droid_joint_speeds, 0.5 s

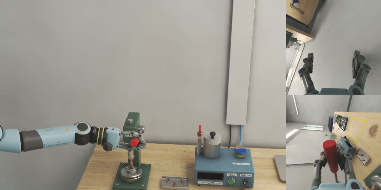R joints 13 51 67 -15 -21 -31, 572 -761 274, 79 -59 -19, -23 0 -97, 3. L joints -49 -10 141 23 -41 -22, 289 175 159, 81 -21 -54, 11 97 -21, 104. Torso joints 646. Camera -387 -1980 1084, 57 73 -37, 78 -62 -1

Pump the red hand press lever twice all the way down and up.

[0.31, -0.01, 0.42, 0.42, -0.80, -1.56, 1.00, 0.00, 0.08, -0.01, -0.01, 0.03, 0.09, 0.00, 0.001]
